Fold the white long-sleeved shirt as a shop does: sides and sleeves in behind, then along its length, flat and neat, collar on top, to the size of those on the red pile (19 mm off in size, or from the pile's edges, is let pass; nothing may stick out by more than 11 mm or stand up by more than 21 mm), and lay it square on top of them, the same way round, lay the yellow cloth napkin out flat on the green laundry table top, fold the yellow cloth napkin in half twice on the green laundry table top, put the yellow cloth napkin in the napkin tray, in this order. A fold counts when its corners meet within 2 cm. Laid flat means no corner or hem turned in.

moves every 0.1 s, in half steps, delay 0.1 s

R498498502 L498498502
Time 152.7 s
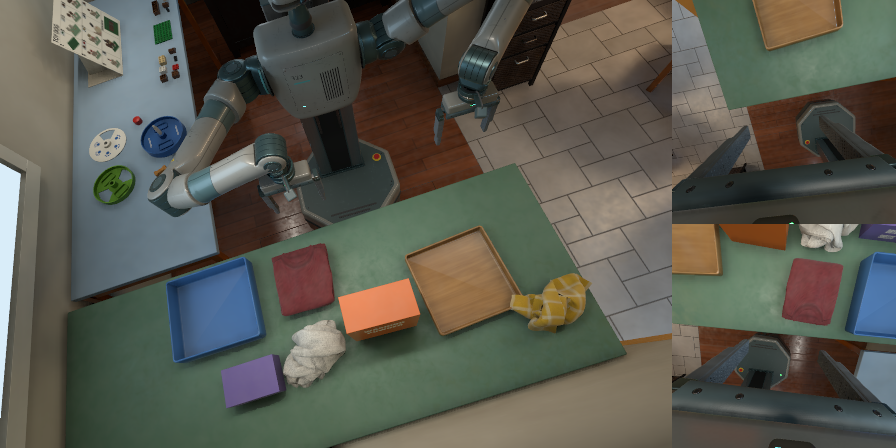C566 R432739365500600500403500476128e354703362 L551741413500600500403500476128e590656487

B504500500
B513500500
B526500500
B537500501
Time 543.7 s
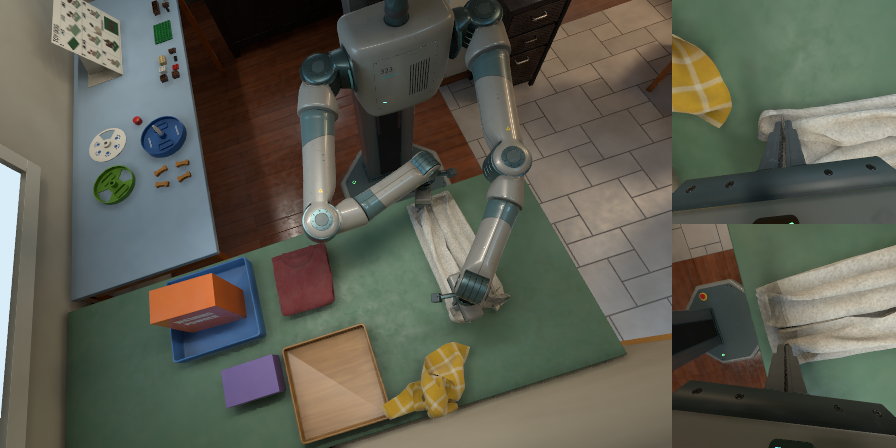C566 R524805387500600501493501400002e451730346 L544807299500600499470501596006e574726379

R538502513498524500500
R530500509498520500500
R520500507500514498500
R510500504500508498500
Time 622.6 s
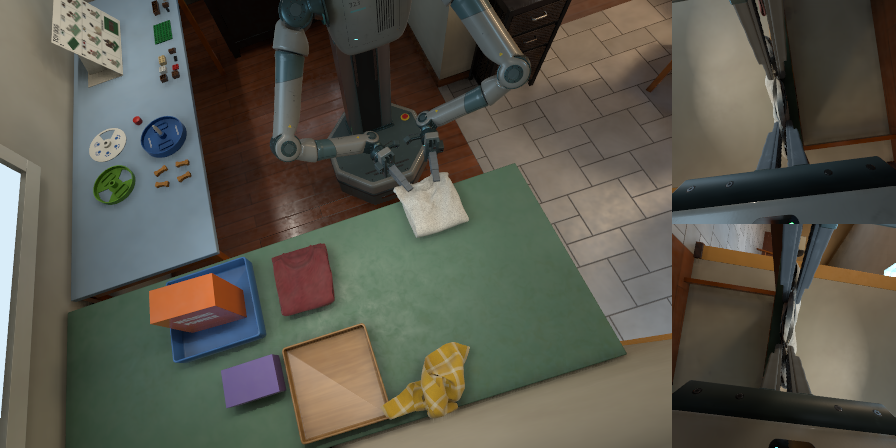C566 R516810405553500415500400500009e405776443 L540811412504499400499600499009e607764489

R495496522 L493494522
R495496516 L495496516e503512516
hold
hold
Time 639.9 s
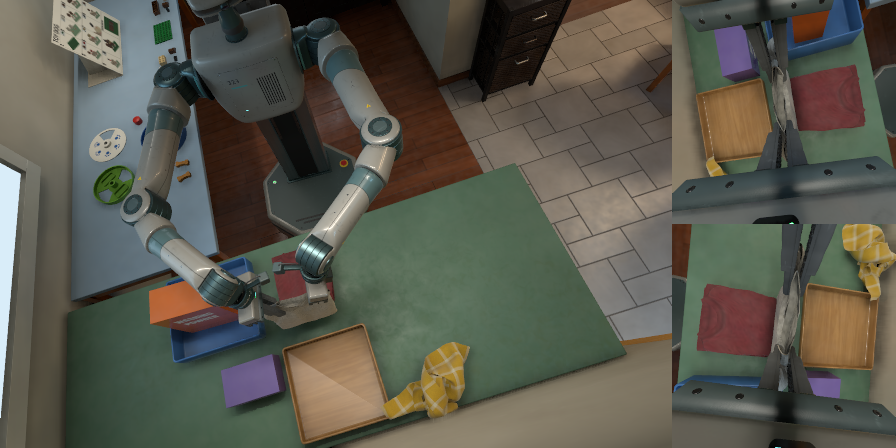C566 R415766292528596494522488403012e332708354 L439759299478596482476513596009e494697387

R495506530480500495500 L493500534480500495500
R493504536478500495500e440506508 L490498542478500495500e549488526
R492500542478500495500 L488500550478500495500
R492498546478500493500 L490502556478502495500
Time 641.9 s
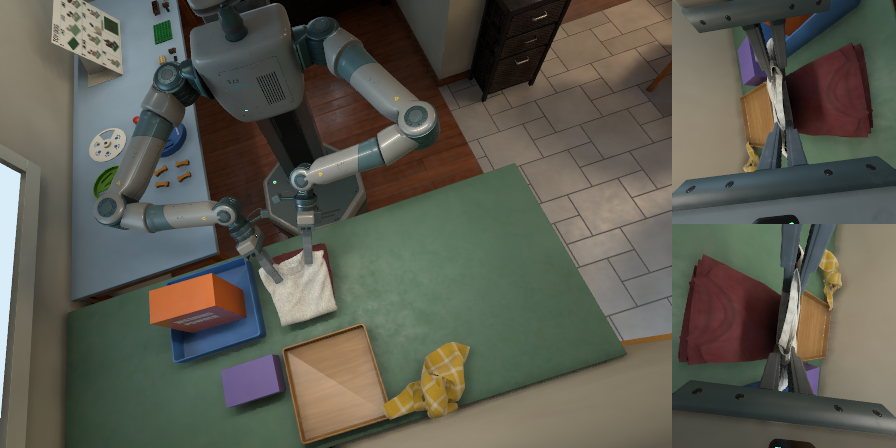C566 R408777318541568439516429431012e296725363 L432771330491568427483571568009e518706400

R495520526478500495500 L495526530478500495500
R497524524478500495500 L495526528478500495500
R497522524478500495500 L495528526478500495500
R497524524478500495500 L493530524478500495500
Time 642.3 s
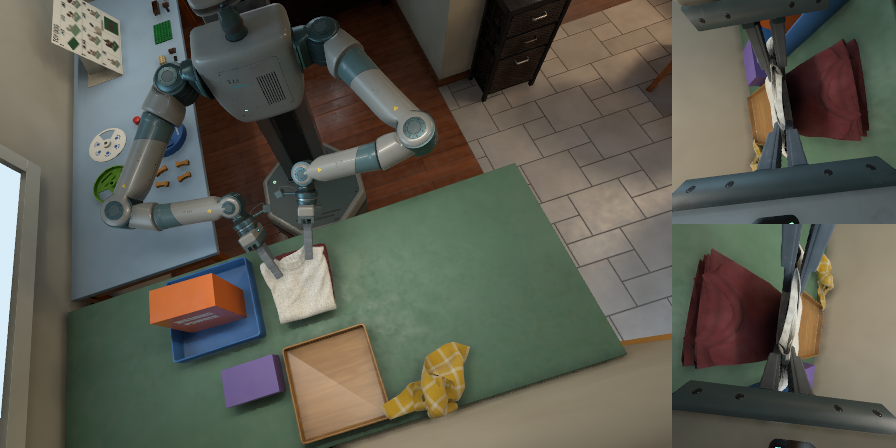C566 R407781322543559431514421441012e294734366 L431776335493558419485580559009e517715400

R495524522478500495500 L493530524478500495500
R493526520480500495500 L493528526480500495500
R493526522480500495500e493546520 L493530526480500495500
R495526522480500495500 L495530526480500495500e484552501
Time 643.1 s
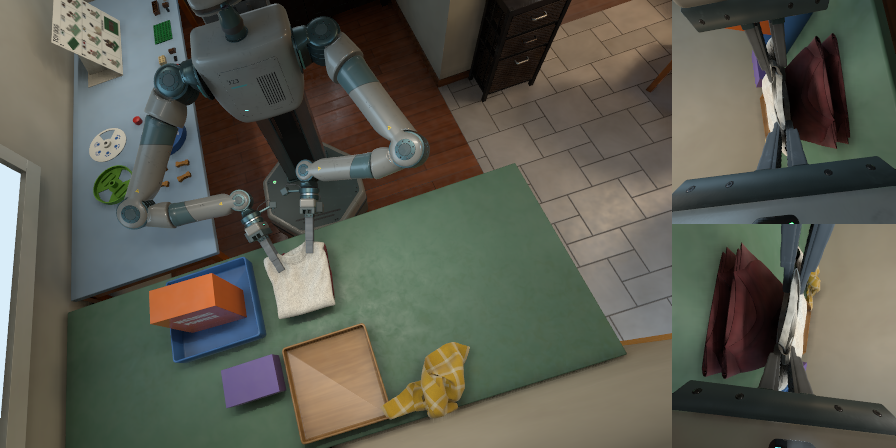C566 R406790329545539420509409460012e292750374 L429788342495538408490592538008e513735401

L500508508
R500500502496500500500
hold
hold
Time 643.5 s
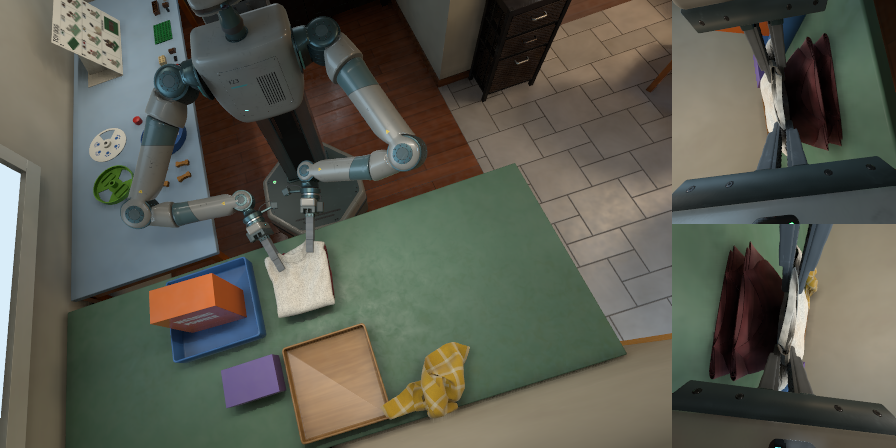C566 R405792330546535419508407464012e292753375 L429790344495534406491593535008e512739401

hold
R500500504498500500500 L500498502498498500500
L500498504
R498504506496500500500 L498500508496500500500
R496506510496500498500 L498500510496500500500
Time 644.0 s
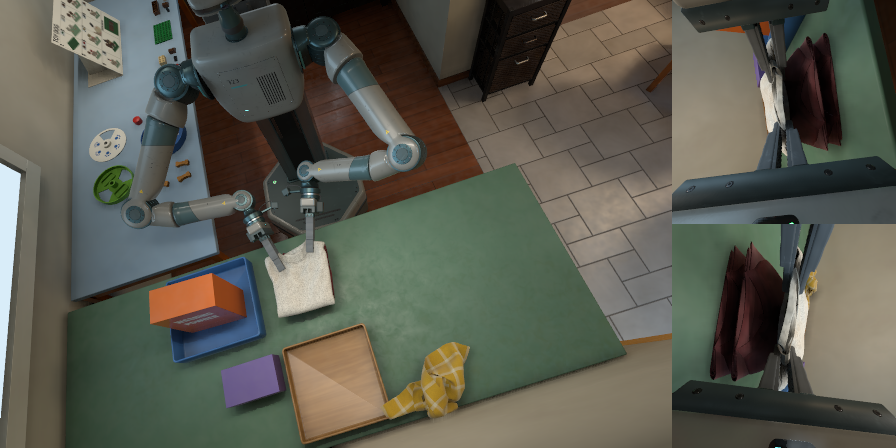C566 R405793330546535418508407465012e292754376 L429790344496534406491594534008e511739401

R496508512494500498500 L498502512496500500500
R498506510 L498504512496498498500
R498504508496500500500 L498504510496498498500
R498504508 L498504508
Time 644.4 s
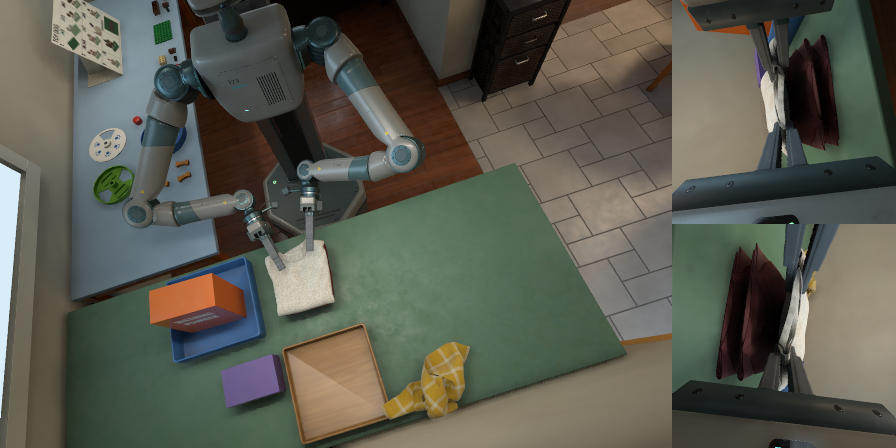C566 R405794332546532417507406468012e291756377 L428791345496532405491594533008e510741401

R498504508498500500500 L498502506496500500500
hold
L500498504
L500496502500500500500
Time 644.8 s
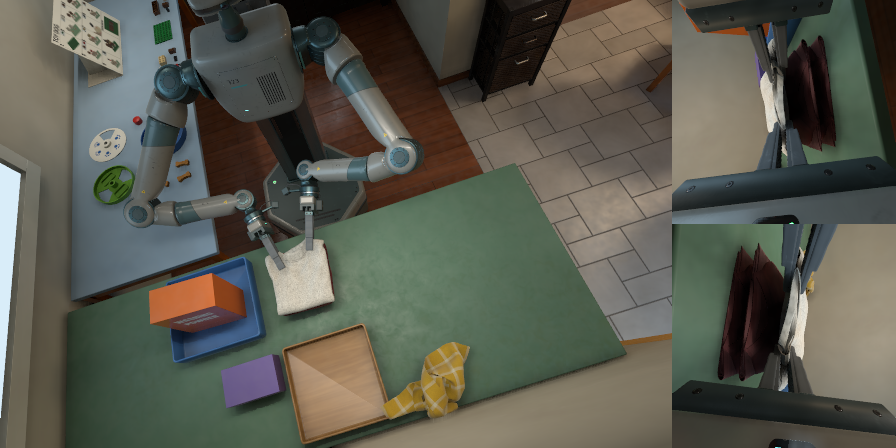C566 R405794332547530417507405469012e291757378 L428792346497531405492595531008e510743402

hold
hold
hold
hold
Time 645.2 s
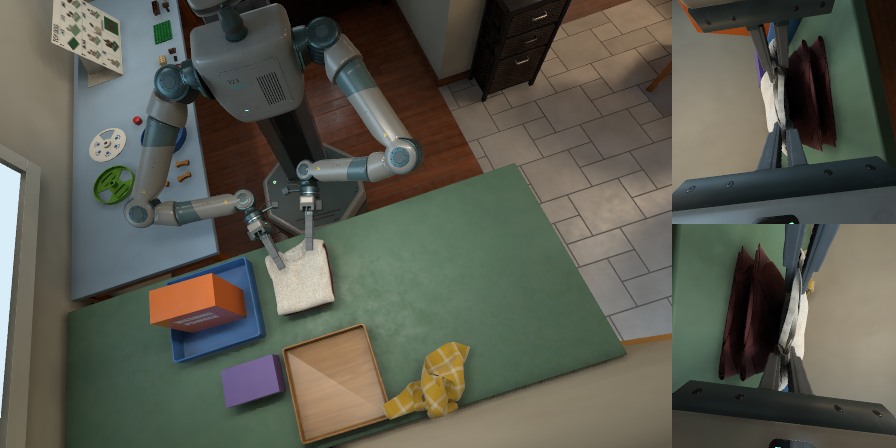C566 R405795332547530417507405469012e291757378 L428792346496531405492595531008e510743402

L502492500500500500514
L502486498500500500527e502484494
L502482496
L502482496
hold
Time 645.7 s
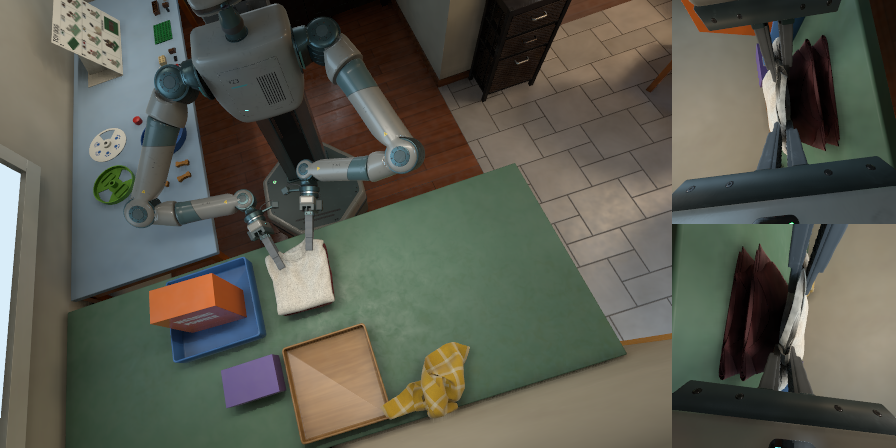C566 R405795332547530417507405469012e291757378 L428790345496531405492595531008e510741401

L500492502
L501496516
L503498532
L502498542
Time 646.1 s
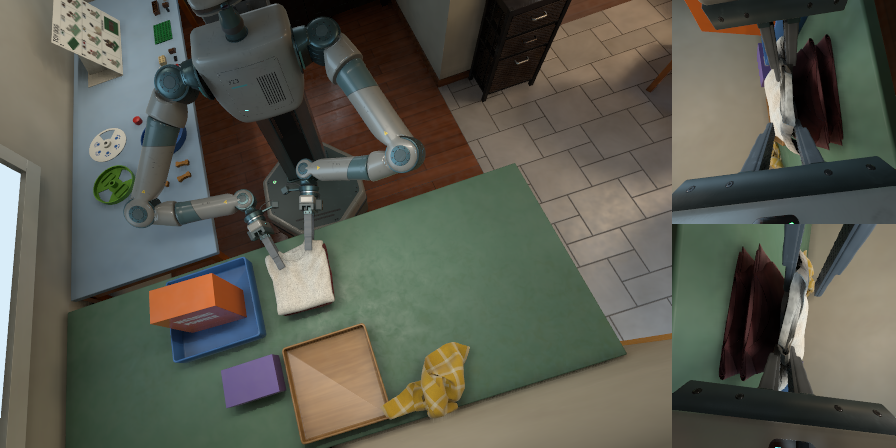C566 R405795332547530417507405469012e291757378 L428789346496531405492595531036e510740401

L502498546
L502500546e500514506
L504500546
L504498546e505528516
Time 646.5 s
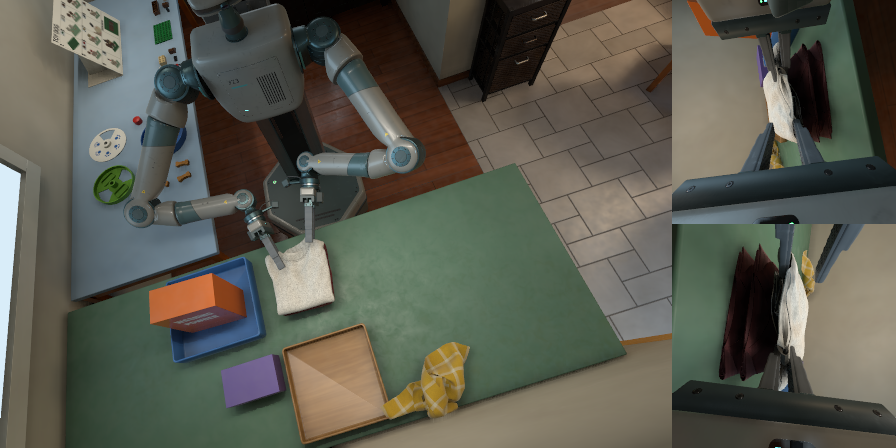C566 R405795332547531417507405469012e291757378 L429789353496531405492595531035e511743402

L502496544e513540527
L503496532
hold
hold
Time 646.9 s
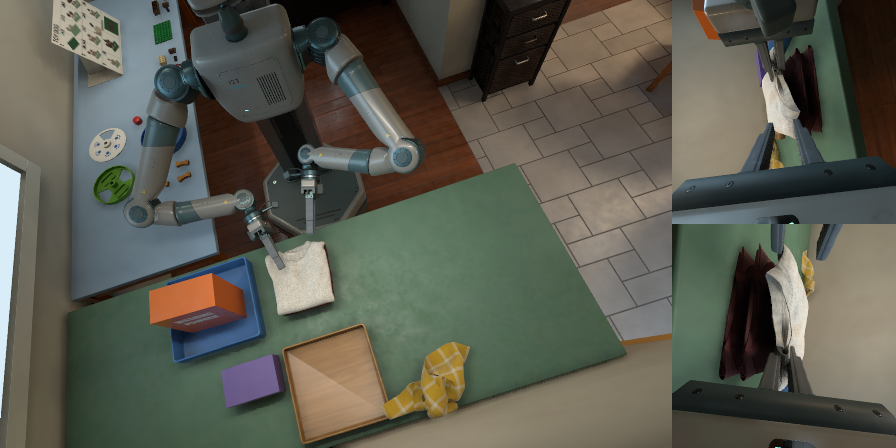C566 R405795332547531417507405469012e291757378 L429789360496531405492594532035e512748406

hold
hold
hold
R500492500502500500515
R500486498502500500526
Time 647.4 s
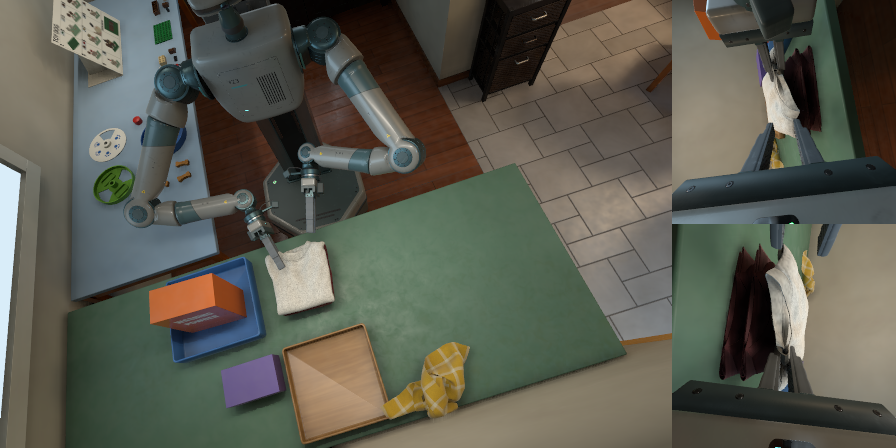C566 R405795332547531417507405469012e291757378 L429788361497531405492595531035e512749406

R498488498
R498492500
R498490500
R498492502
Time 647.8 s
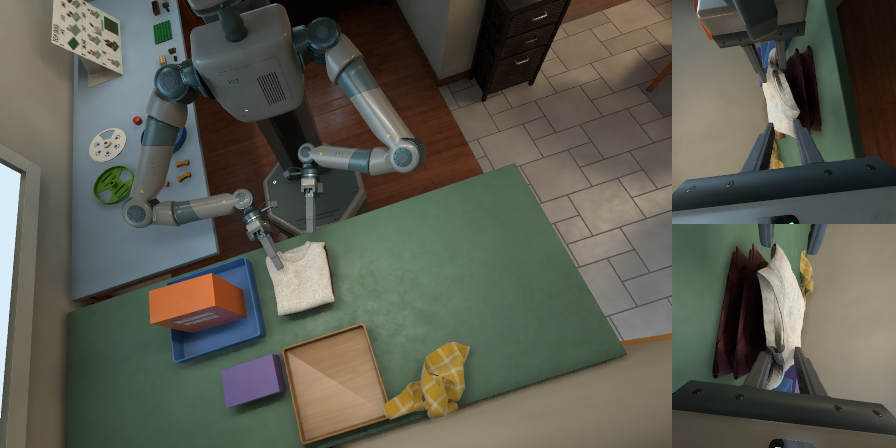C566 R405792332547531417507405468037e290756377 L429789361496531405492595531035e512749406

R491494514
R485496527
R481496535e486502509
R479498539
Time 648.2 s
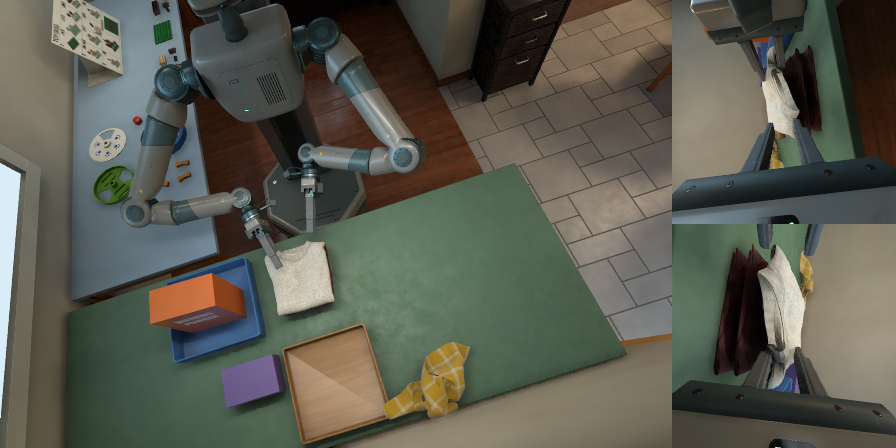C566 R403791333547532417507406468037e289756378 L429788361496531405492595531035e512749406

R478498541
R478498541
R480498541
R482498541
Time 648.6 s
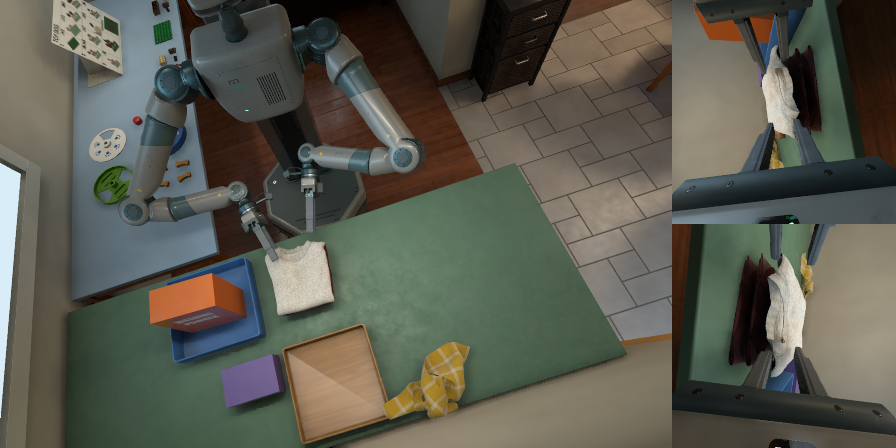C566 R400791340547531417507405468037e286757380 L429788361496531405492595531035e512749406

R483498539e490506512
R481498539
R479496539
R481498539
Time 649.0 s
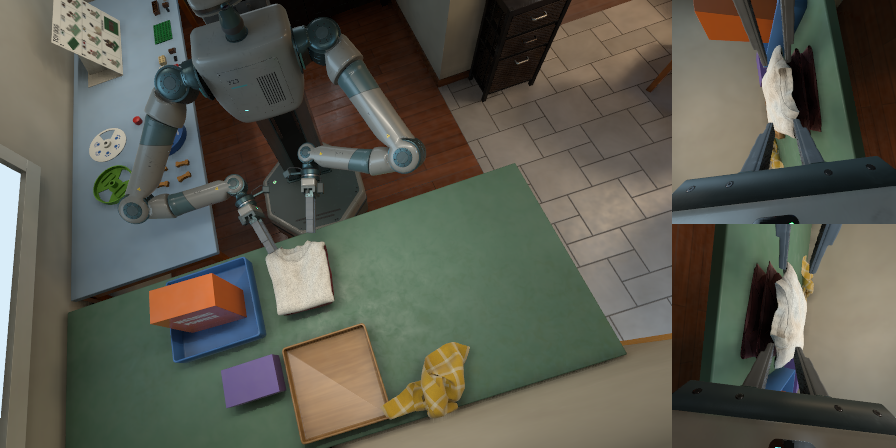C566 R396791346547531417507405468038e283758383 L429788361496531405492595531035e512749406

R487498528
hold
hold
hold
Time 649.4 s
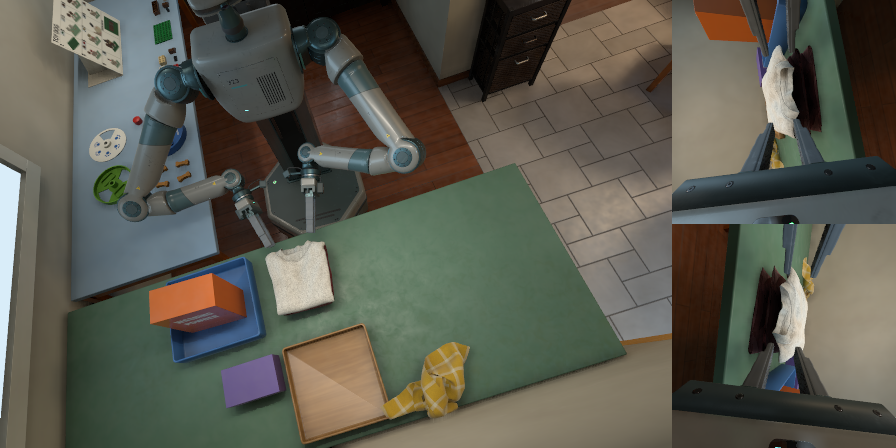C566 R394791351547531417507405468038e281759385 L429788361496531405492595531035e512749406

hold
hold
R500496504502502502504 L500496502504500498505
R500490504508502506500 L502492502510498498500
R500482502516502511500 L502482502518496495500
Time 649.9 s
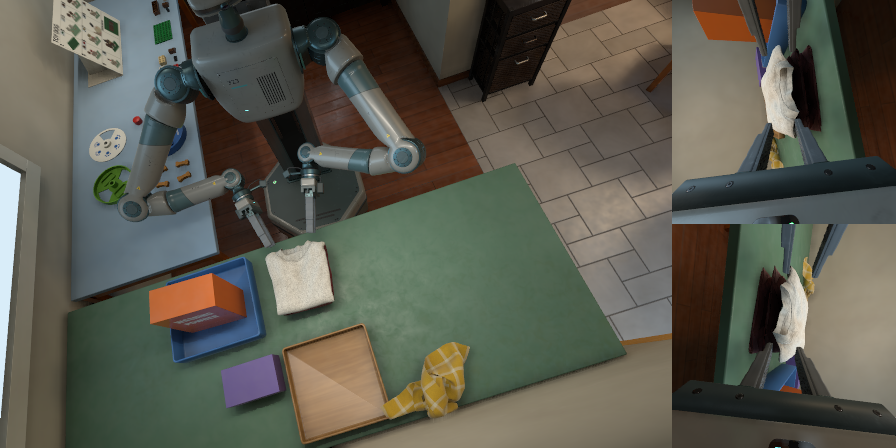C566 R394791352546532417508406467042e281759385 L429788361497532405492594533040e512749406

R500474498523502515503e516448459 L504472502526494493503
R500470496529502517500 L502466502534494491500
R498466494531502519503 L504464502538494491504
R498464494533502521500 L504464500538494491500
